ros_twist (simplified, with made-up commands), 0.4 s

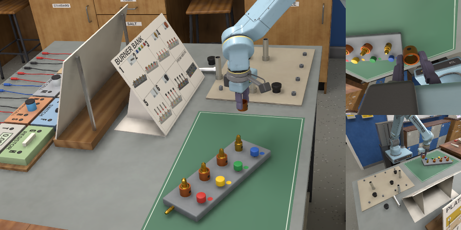R 506 130 141, 0 0 -100, -29 -96 0, 30. Base. Camera 261 1320 860, 31 -80 -52, -95 -30 -11

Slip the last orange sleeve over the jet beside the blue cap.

twist: {linear: {x: 0.012, y: 0.169, z: -0.044}, angular: {x: 0.00, y: -0.01, z: -0.44}}
gripper: {position: 0.020}
cmd_vel: {linear: {x: 0.000, y: 0.000}, angular: {z: 0.000}}
